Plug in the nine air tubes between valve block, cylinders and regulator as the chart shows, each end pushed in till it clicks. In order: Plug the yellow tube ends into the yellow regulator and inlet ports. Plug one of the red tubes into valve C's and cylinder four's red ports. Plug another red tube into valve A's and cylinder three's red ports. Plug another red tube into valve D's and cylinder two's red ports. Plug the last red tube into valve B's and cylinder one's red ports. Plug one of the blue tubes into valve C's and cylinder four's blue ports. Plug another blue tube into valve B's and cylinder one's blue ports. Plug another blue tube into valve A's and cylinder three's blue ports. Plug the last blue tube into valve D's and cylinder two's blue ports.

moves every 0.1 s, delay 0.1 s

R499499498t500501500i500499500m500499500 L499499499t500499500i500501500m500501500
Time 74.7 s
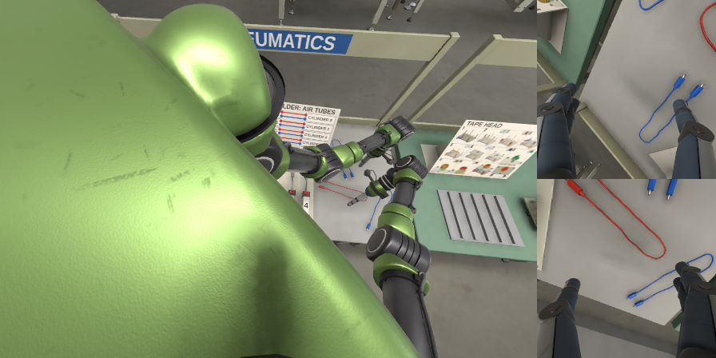C567 R610697313500600500589500545126t500425646i512574647m488574647e577618252 L631691363543588521421548461126t500575645i512426647m488426647e543629319 E564567

R507495503505501497500t500509500i500491500m500491500 Lt500491500i500509500m500509500
R521490510512504491500t500512500i500488500m500488500 Lt500488500i500512500m500512500
R535477513519505486500t500511500i500489500m500489500 Lt500489500i500511500m500511500
R545463511525504484500t500510499i500490499m500490499 Lt500489500i500511500m500511500
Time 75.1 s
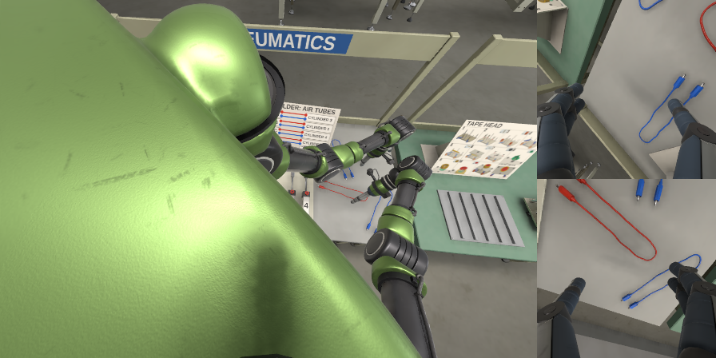C567 R614695315506600508590491542112t500435646i512564647m488564647e577620250 L631692363543588521421548461113t500566646i512436647m488436647e543628318 E564567

R546452503529498484500t500511500i500489500m500489500 Lt500489500i500511500m500511500
R541447495532489484500t500511500i500489500m500489500 Lt500489500i500511500m500511500
R532446485532481483500t500512500i500488500m500488500 L499489498t500489500i500511500m500511500
R525446476531476482500t500511500i500489500m500489500 L499474498t500489500i500511500m500511500
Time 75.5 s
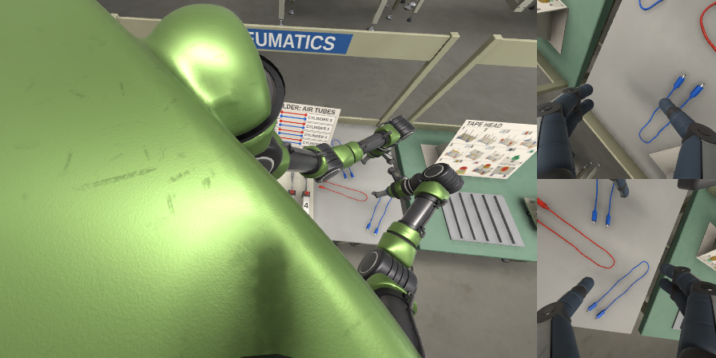C567 R630679318522588542584461538088t500447646i512552647m488552647e575631238 L631691363543588521421548461088t500553646i512448647m488448647e543629319 E564567

R520448469528473480500t500511500i500489500m500489500 L498457499502501496500t500489500i500511500m500511500
R517449466526472478500t500511500i500488500m500488500 L497446499504503489500t500489500i500512500m500512500
R515450462523472475500t500512500i500488500m500488500 L488442505505509482500t500489500i500512500m500512500
R513451458521473473500t500512500i500488500m500488500 L475442513505518478500t500488500i500512500m500512500
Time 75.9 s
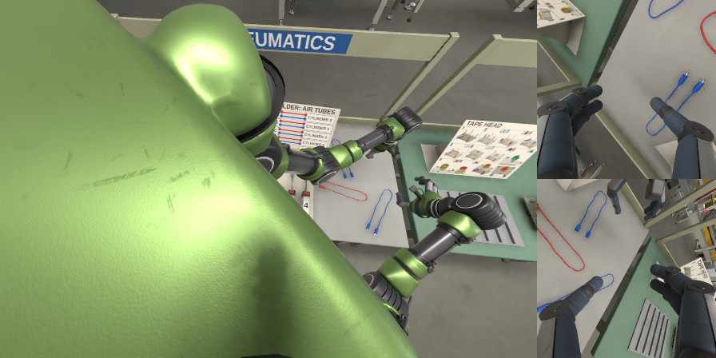C567 R637660309521562575557430542061t500460646i512539647m488539647e572640223 L631677363550584523424555464063t500541646i512461647m488461647e540631318 E564567

R510453453518473471500t500512500i500488500m500488500 L463448522505526477500t500488500i500512500m500512500
R509456450515473469500t500512500i500488500m500488500 L456456527507530478500t500487500i500513500m500513500
R508460445511474468500t500510497i500493498m500493498 L455464529508532481500t500494499i500505499m500505499
R509463441509475466500t500504500i500496500m500496500 L456469529510532483500t500484495i500513497m500513497
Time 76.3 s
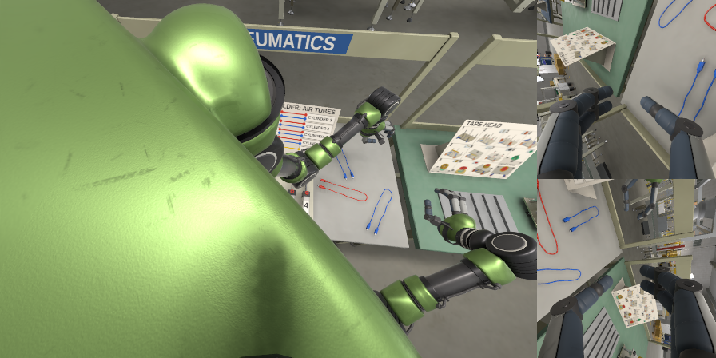C567 R642643293511538592515408537034t500474646i512525647m488525647e570644212 L620659370575566508435575489034t500526646i512475647m488475647e527640319 E564567

R511468435505476465500t500508497i500493498m500493498 L458473528512532486500t500495499i500503499m500503499
R512472431502477463500t500516494i500486496m500486496 L459476527514531487500t500486495i500511497m500511497
R513476426498479463500t500504499i500497499m500497499 L459476526516531489500t500503502i500498501m500498501
R515480423495481463500t500495503i500503502m500503502 L460477525518532490500t500505502
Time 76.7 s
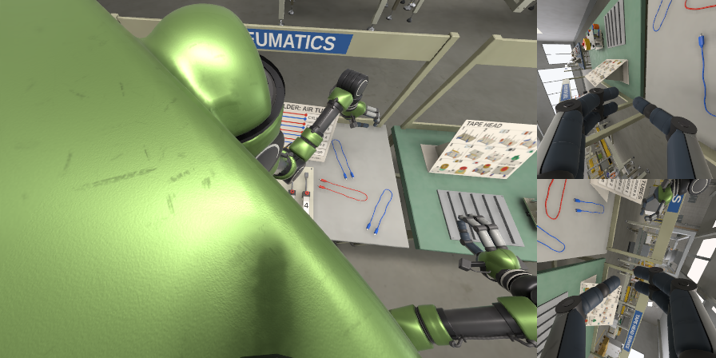C567 R645632270498531595465411528012t500486642i512515644m488515644e570646203 L605649380584553486451584524015t500515643i512483645m488483645e516642324 E564567

R517484421492483464500i500507503m500507503 L460477525520532491500
R520488420489484465500 L461477525521532491500
R522490420486486468500 L461477525523532492500
R523492420485488471500t500499500 L462477525525531493500
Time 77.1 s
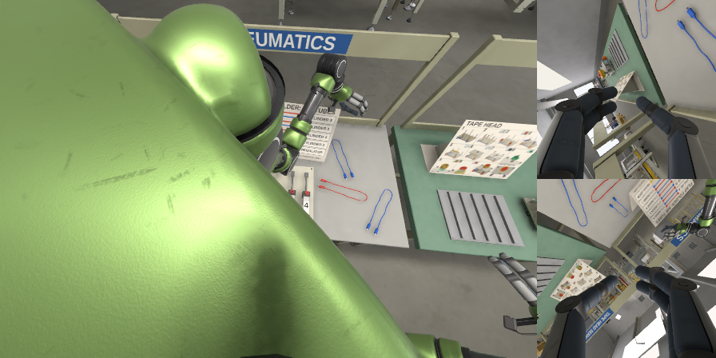C567 R652627243494542591426437524025t500478646i512521647m488521647e573646194 L592641388580549465477578557025t500522645i512479646m488479646e512641331 E564567

R523493420484490474500 L462477524527530494500
R524493421483492476500 L462477524529529495500
R524493421483493478500 L462476523530527495500
R524492421482494481500 L461476523532525496500
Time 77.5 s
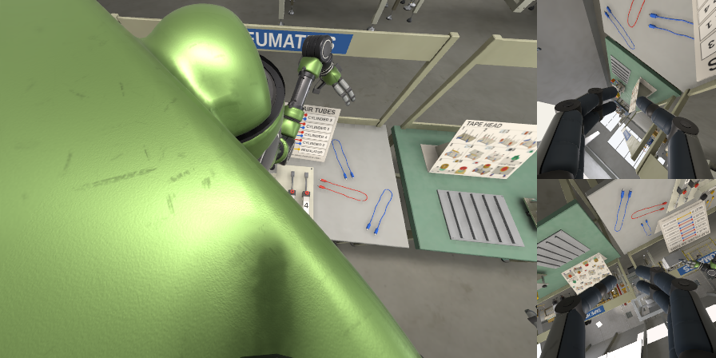C567 R661625215500560580408469523026t500478646i512521647m488521647e579643186 L578633397569557455508555583026t500522645i512479646m488479646e508637339 E564567

R523492422483495483500 L460475524533523497500
R523491424484496486500 L458474525534521499500
R519491433486497489500 L460475523532518500500
R516491445488498492500 L465479520527513500500
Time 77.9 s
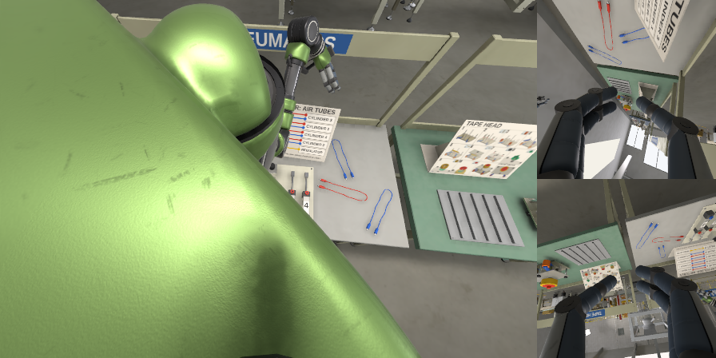C567 R670623188509574567403492521026t500478646i512521647m488521647e585638176 L564625406559572463534519592026t500522645i512479646m488479646e504634344 E564567

R510494463492499495500 L475485514518508500500
R505497481 L486492507509504500500
hold
hold
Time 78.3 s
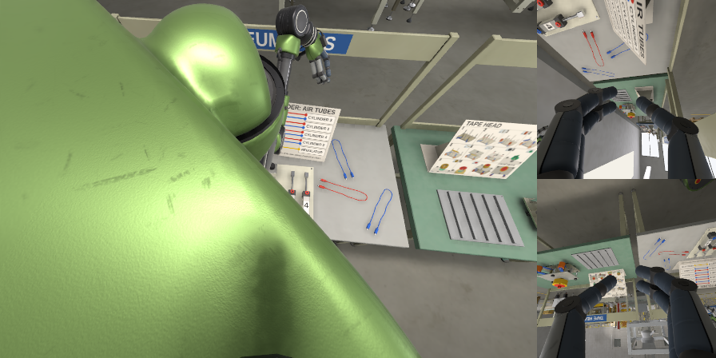C567 R674621175512579561402500520026t500478646i512521647m488521647e589633170 L556620411556579474543500590026t500522645i512479646m488479646e501633347 E564567

L500500500500500500500
hold
L499499499
R498499499
R497499499 L497498498
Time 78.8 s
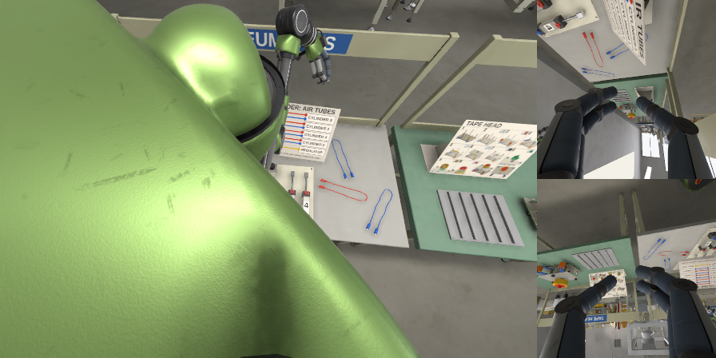C567 R674621175512579560402500520026t500478646i512521647m488521647e589633170 L556621411556579474543500590026t500522645i512479646m488479646e501633347 E564567

hold
R498499499
hold
hold
B500500502
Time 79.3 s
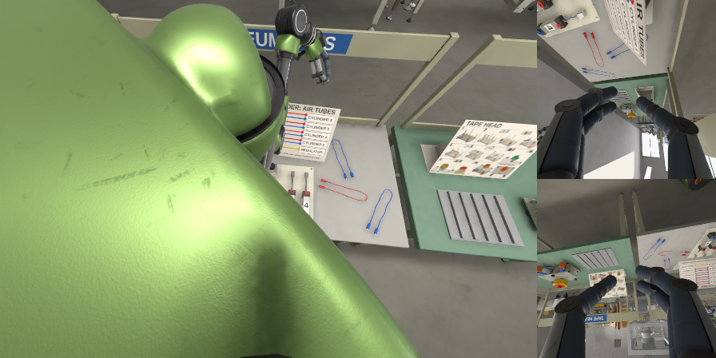C567 R673621175512579561402500520026t500478646i512521647m488521647e589634170 L556620411556579474543500590026t500522645i512479646m488479646e501633347 E564567

B499499508
B497498518
B495497528
B494496537
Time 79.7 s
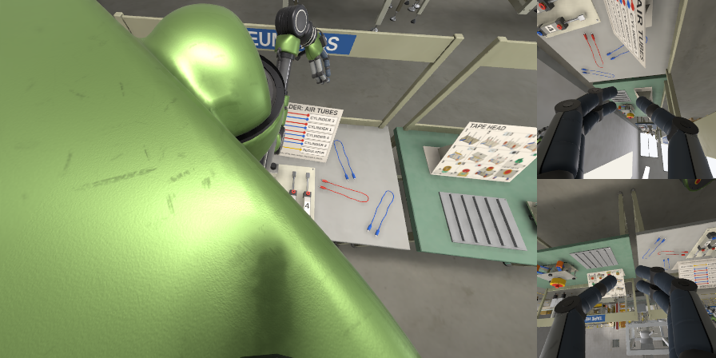C567 R673621175512579561402499520026t500478646i512521647m488521647e589633169 L556620411555579474543500590026t500522645i512479646m488479646e500633347 E564567

B493495546
B491494555
B490493562
B489492568
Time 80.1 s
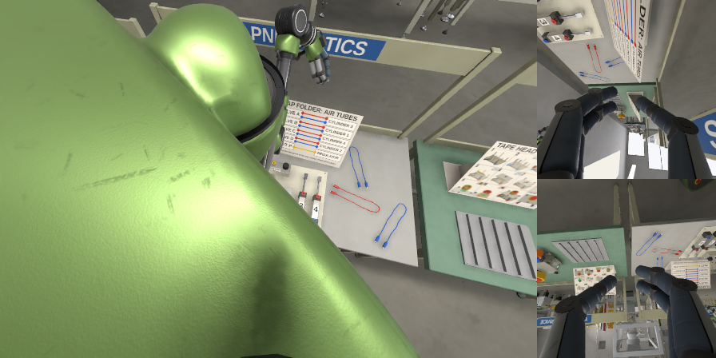C567 R673621175512579561402499520026t500478646i512521647m488521647e589634169 L556620411555579474543500590026t500522645i512479646m488479646e501633347 E564567

B489491573
B488491578
B488491581
B487491583
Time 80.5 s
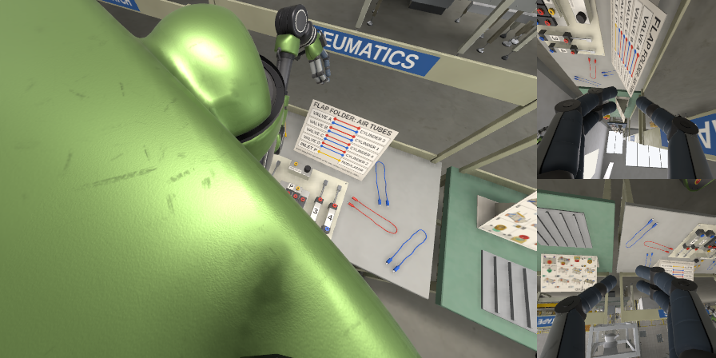C567 R673621175512579561402499520026t500478646i512521647m488521647e589634169 L556620411556579474543500590026t500522645i512479646m488479646e501633347 E564567

B487490584
B487490584
B487490583
B488491580
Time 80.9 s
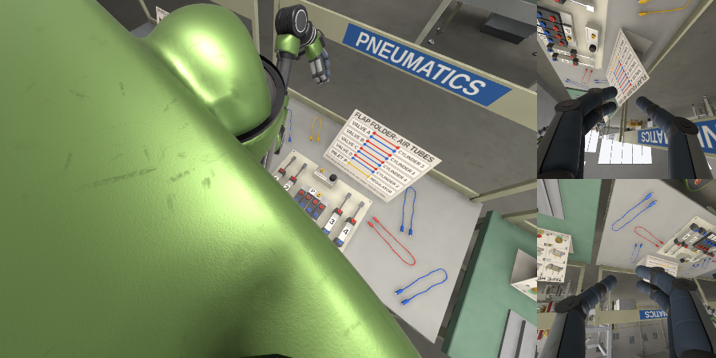C567 R673621175512579560402499520026t500478646i512521647m488521647e589633169 L556620411556579473543500590026t500522645i512479646m488479646e501633347 E564567

B488491576
B489492571
B490492566
B491493559
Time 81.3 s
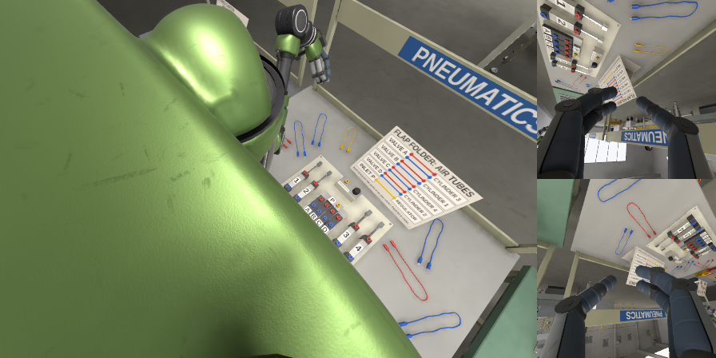C567 R673621175512579560402499520026t500478646i512521647m488521647e589633169 L556620411556579473543500590026t500522645i512479646m488479646e501633347 E564567

B492494551
B493496543
B495497534
B496497524
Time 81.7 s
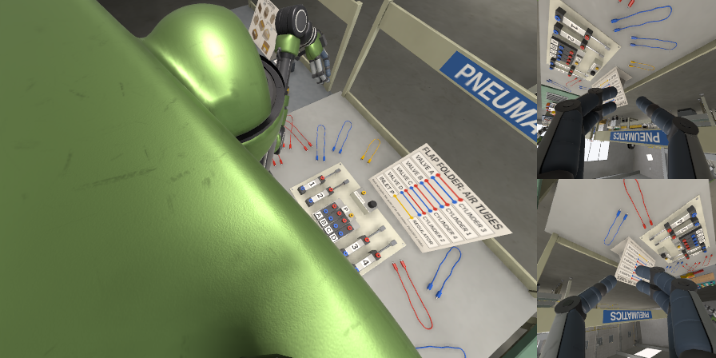C567 R673621175512579560402499520026t500478646i512521647m488521647e589633170 L556620411556579474543500590026t500522645i512479646m488479646e501633347 E564567

B498498514
hold
hold
hold
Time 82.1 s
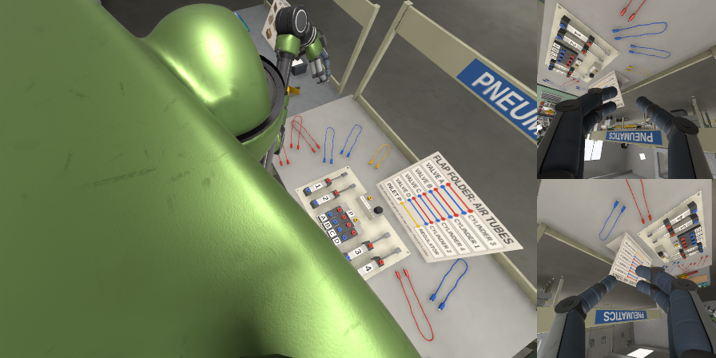C567 R673621175512579560402500520026t500478646i512521647m488521647e590633170 L556620411556579474543500590026t500522645i512479646m488479646e501633347 E564567

hold
hold
hold
E490499
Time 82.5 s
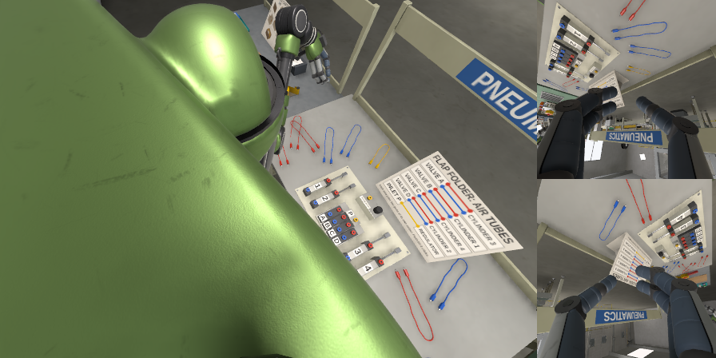C567 R673621175512579560402499520026t500478646i512521647m488521647e589634169 L556620411556579474543500590026t500522645i512479646m488479646e501633347 E564567

E466496
E433493
E399489
E372486
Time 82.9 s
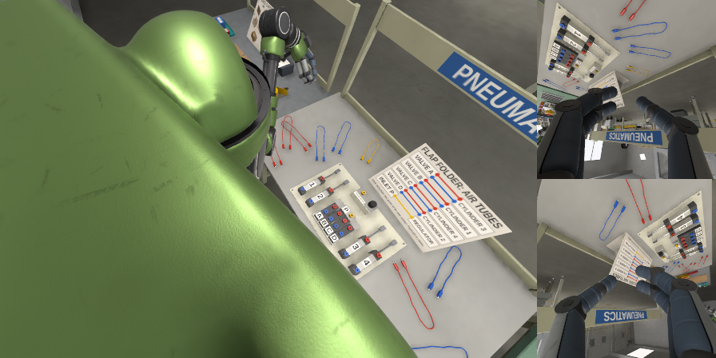C566 R679621194505579561400500509026t500478646i512521647m488521647e596634179 L536620415558579480533500594026t500522645i512479646m488479646e489634346 E557566

E356484
E353484
E363485
E385488
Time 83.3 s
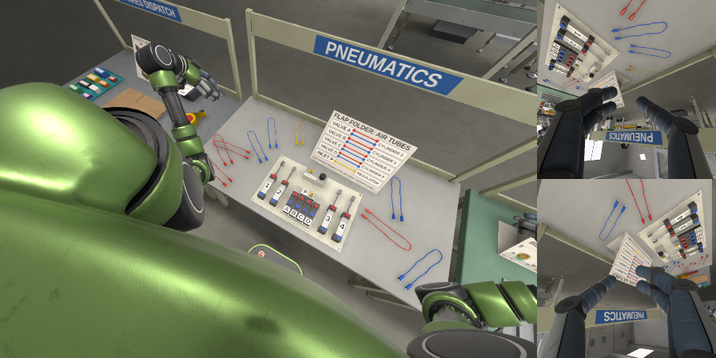C563 R674622295472579555411500455026t500478646i512521647m488521647e612635238 L435621405560579514477500597026t500522645i512479646m488479646e432634321 E525563

E418491
hold
hold
hold
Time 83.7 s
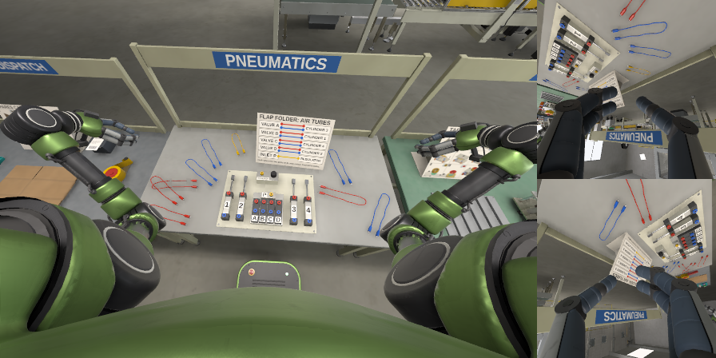C560 R635622358452579539436500423026t500478646i512521647m488521647e601635281 L372622364549579537440500580026t500522645i512479646m488479646e403635286 E501560

hold
hold
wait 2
B501501500
B505506500
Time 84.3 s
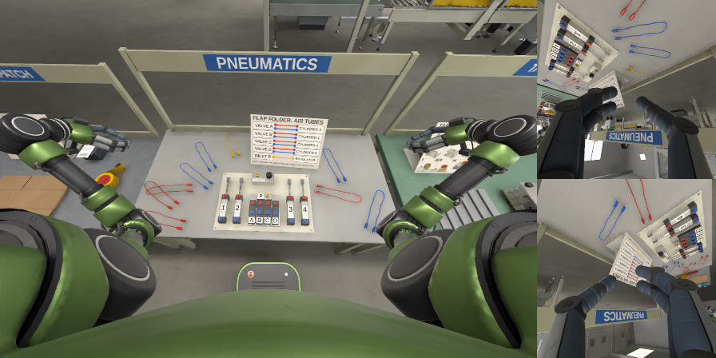C560 R632622361451579538438500421026t500478646i512521647m488521647e600635283 L369622361548579538438500579026t500522645i512479646m488479646e402635283 E500560

B512514499
B519523499
B526531498
B532538498
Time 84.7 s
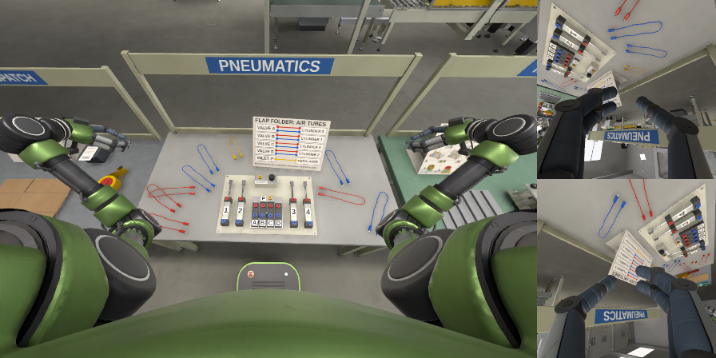C560 R632623362451578538438499421026t500478646i512521647m488521647e599635284 L368621362548579538438499579026t500522645i512479646m488479646e401635284 E500560

B538544497
B541548498
B543551497
B544553497
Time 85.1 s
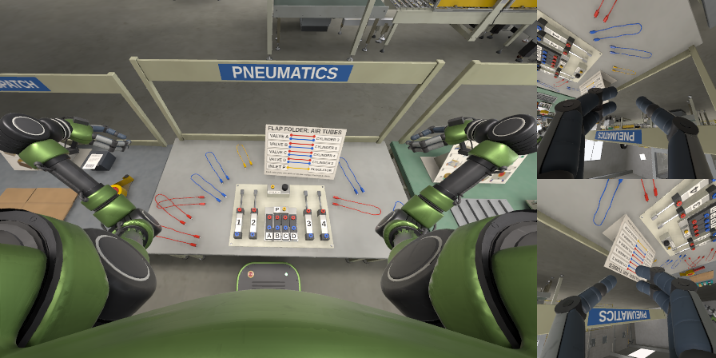C560 R632623361451579538438499421026t500478646i512521647m488521647e603635281 L369622361548579538438500579026t500522645i512479646m488479646e404635281 E500560

B545553497
B544552497
B542549497
B538545498
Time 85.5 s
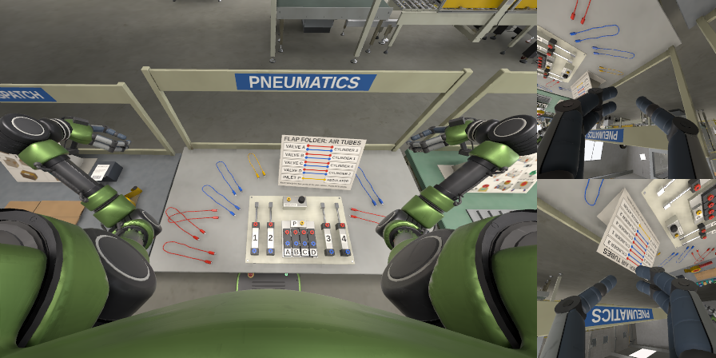C560 R633622361451579538438500421026t500478646i512521647m488521647e603635281 L369622361548579538438500579026t500522645i512479646m488479646e405635281 E500560

B533539498
B528533498
B522526498
B515517499
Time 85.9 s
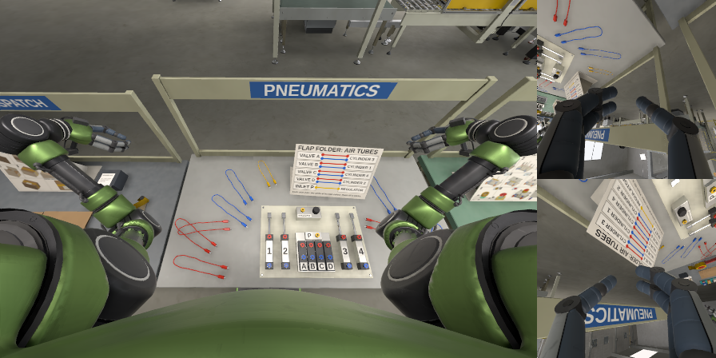C560 R633622360451579538438500421026t500478646i512521647m488521647e603635281 L370622360549579538438500579026t500522645i512479646m488479646e404635281 E500560

B507508500
hold
hold
hold
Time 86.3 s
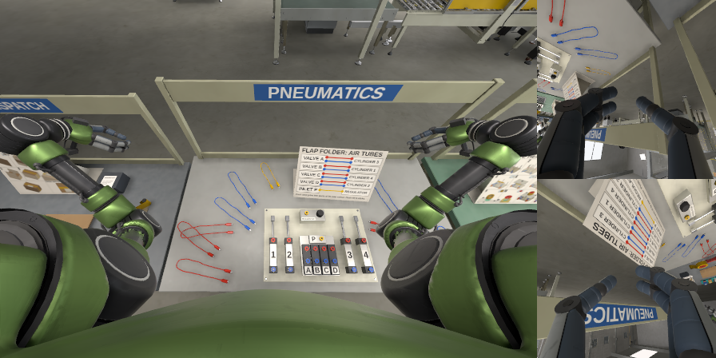C560 R633622360451579538438500421026t500478646i512521647m488521647e601635282 L370622360549579538438500579026t500522645i512479646m488479646e402635282 E500560

hold
hold
hold
hold
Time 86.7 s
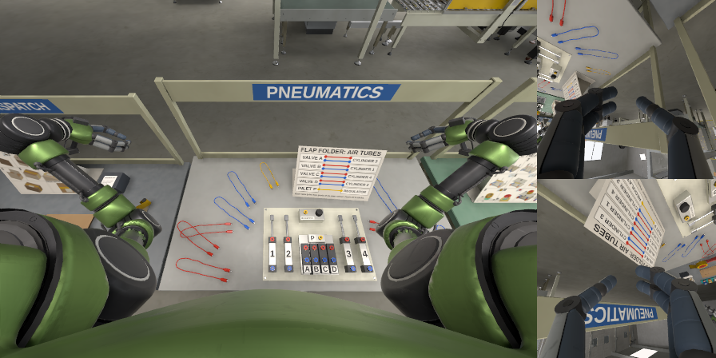C560 R632623361451579538438499421026t500478646i512521647m488521647e600635284 L369622361548579538438500579026t500522645i512479646m488479646e402635284 E500560

hold
hold
hold
hold
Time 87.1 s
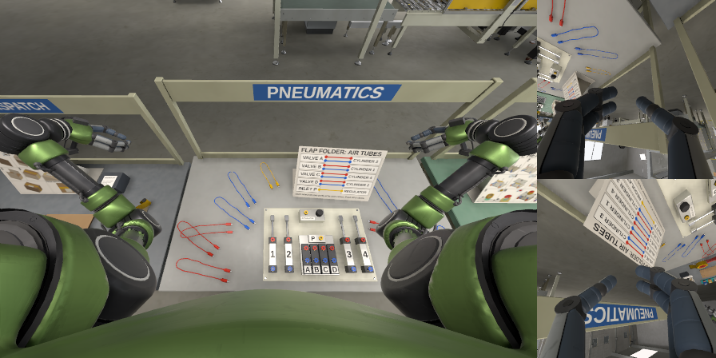C560 R632622361451579538438500421026t500478646i512521647m488521647e600635283 L369622361548579538438500579026t500522645i512479646m488479646e402635283 E500560

R484501500501500499500 L507507498500499499500
R467503501501501498500 L516515498500497498500
R445506502501502498500 L527526496499495497500
R431507503501503499500 L534532495499493496500
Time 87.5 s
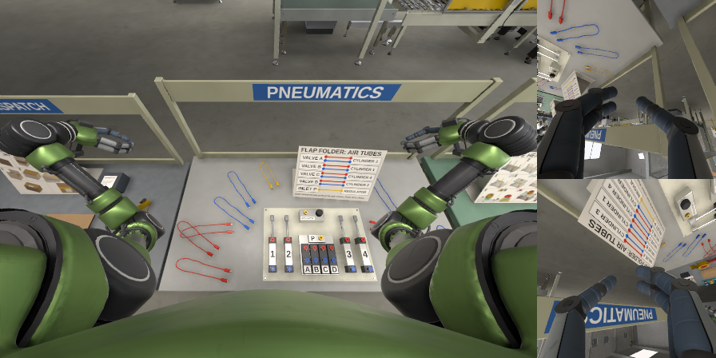C560 R626623361453579539438501422026t500478646i512521647m488521647e597637283 L373625361549578539437501577026t500522645i512479646m488479646e404637282 E500560

R422510503501504500500 L540537494499492494500
R419512503500505502500 L544540494498491494500
R418515504499505504500 L546542493498490493500
R419519505497505505500 L547543494497489493500
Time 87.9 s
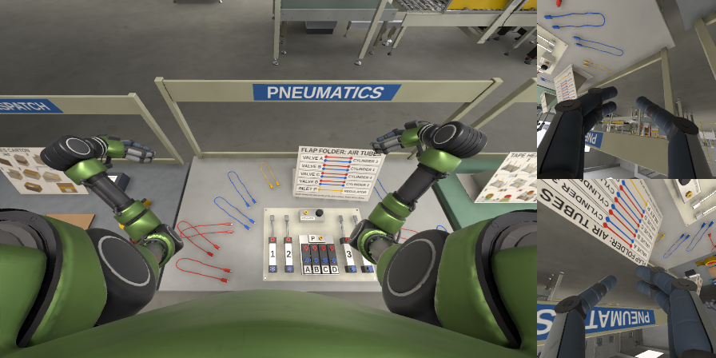C560 R599627363455579542433501425026t500478646i512521647m488521647e581645279 L387638359550576542430507571026t500522645i512479646m488479646e417646275 E500560

R421524505495506506500 L547544494497489493500
R423529505493506506500 L547543494496489493500
R425533506492506505500 L547543493496490494500
R427537506491506504500 L547543494496490495500
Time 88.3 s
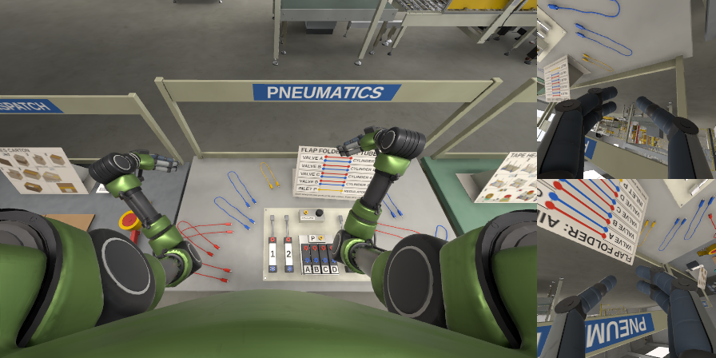C560 R571636365453578540428492431026t500478646i512521647m488521647e567651273 L403654358550573546422516560026t500522645i512479646m488479646e432653263 E500560

R429542507491507502500 L547543494496492496500
R431545507490507501500 L547543494496493496500
R432548507491507498500 L547543494496495497500
R434550507491506496500 L547543494496496498500
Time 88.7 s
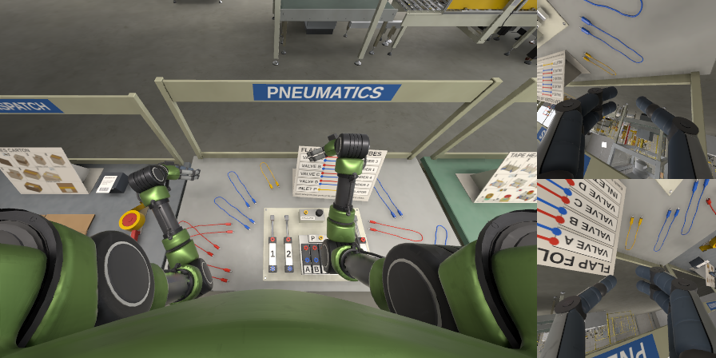C560 R546651368454582535423483438026t500478646i512521647m488521647e558653268 L420669356549573547417523551026t500522645i512479646m488479646e443655251 E500560

R437554507491506494500 L547543494496497499500
R442558507491505492500 L547543494496499500500
R449563508491506489500 L547543494496500501500
R458569508490506487500 L547542495497502501500
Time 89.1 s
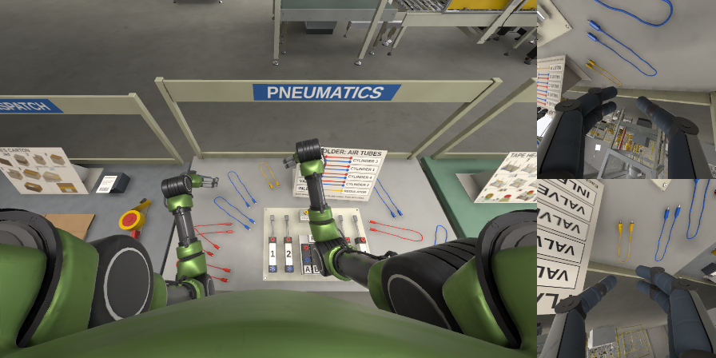C560 R524671371463589528418483446026t500478646i512521647m488521647e551652268 L436685355548575545416526547026t500522645i512479646m488479646e447655241 E500560

R470574508488507484500 L547542495497504501500
R482576508487507483500 L546542495497505502500
R490572507485506482500 L545541495497506502500
R495566506485504483500 L542539495497506502500
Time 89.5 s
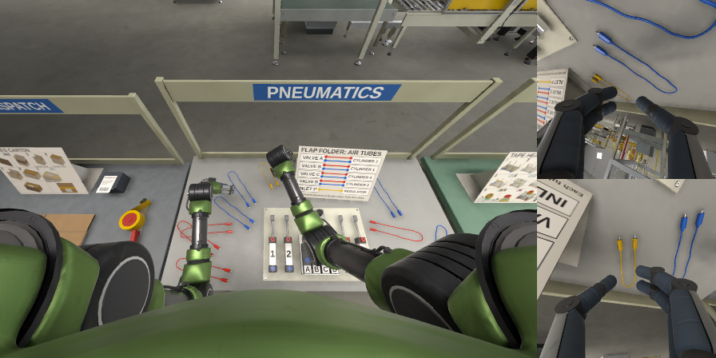C560 R515697374483597517411492455026t500478646i512521647m488521647e544649276 L453700353548578539417526550026t500522645i512479646m488479646e447655236 E500560

R497553503487502486500 L536532496498506501500
R499541500490501491500 L528524496498505501500
R500526498494500495500 L517514497
R501514498 L509507497
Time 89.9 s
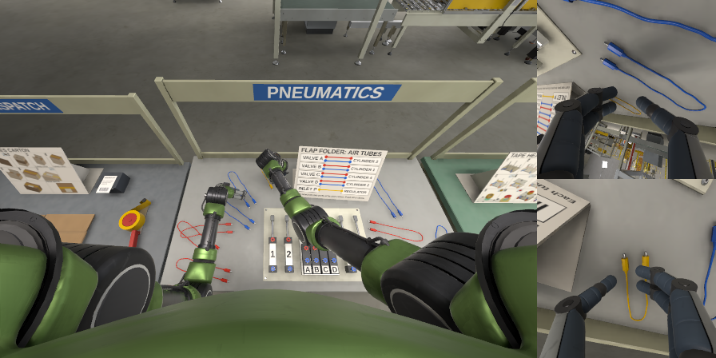C560 R514716375499600501409500458026t500478646i512521647m488521647e535642289 L465711352549580534420526554026t500522645i512479646m488479646e446655237 E500560

L504502498500501500500
hold
hold
hold
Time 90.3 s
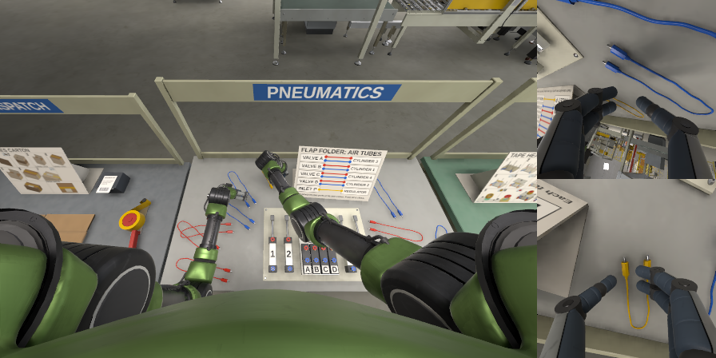C560 R514718375500600500409500458026t500478646i512521647m488521647e534640292 L466712352550580533421526555026t500522645i512479646m488479646e445655238 E500560

hold
hold
hold
R501499499 L500500500
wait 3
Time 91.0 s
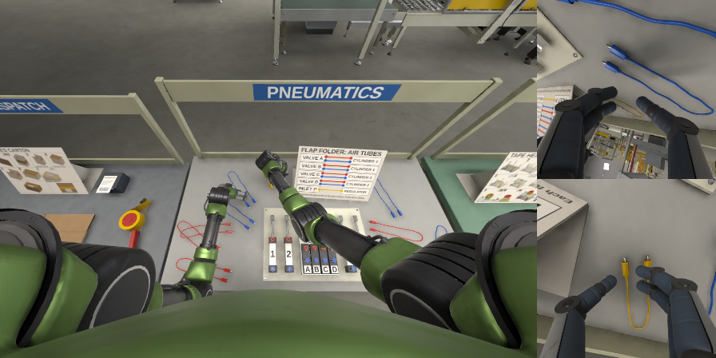C560 R514718375500600500409500458026t500478646i512521647m488521647e534640292 L466712352550580533421526555026t500522645i512479646m488479646e445655238 E500560

R500511500
R500522501
R501528500
R501524500500500500500
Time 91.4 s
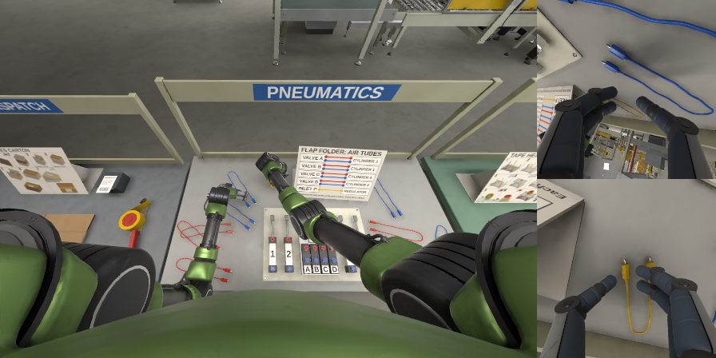C560 R514723376500600500409500458026t500478646i512521647m488521647e533639294 L466712352550580533421526555026t500522645i512479646m488479646e445655238 E500560

R501518499
R500512499t500505500i500496500m500496500
Ri500495500m500495500
Rt500506500i500495500m500495500
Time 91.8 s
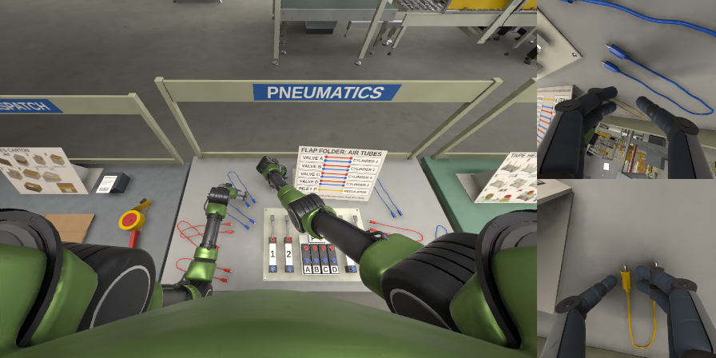C560 R514729376500600500409500458023t500480646i512520647m488520647e531635298 L466713352550580533421526555026t500522645i512479646m488479646e445655238 E500560

Rt500505500i500495500m500495500
Rt500505500i500495500m500495500
R501501498t500505500i500495500m500495500
Rt500505500i500495500m500495500
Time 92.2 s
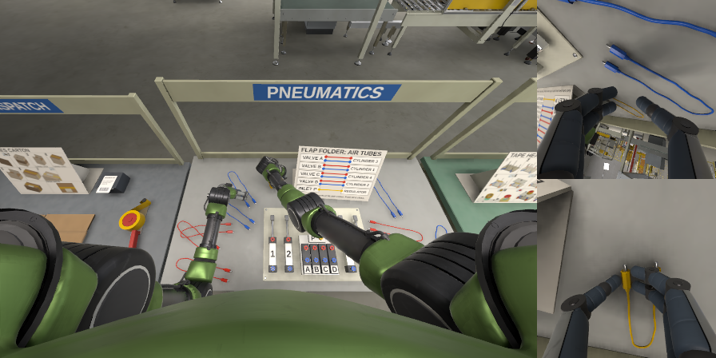C560 R514729376500600500409500458012t500485646i512514647m488514647e531635298 L466713352550580533421526555026t500522645i512479646m488479646e445655238 E500560

Rt500503499i500498499m500498499
Rt500509496i500493497m500493497
Rt500515492i500488494m500488494
R500499498t500517491i500487494m500487494 L501499499
R501487498t500516492 L504497499
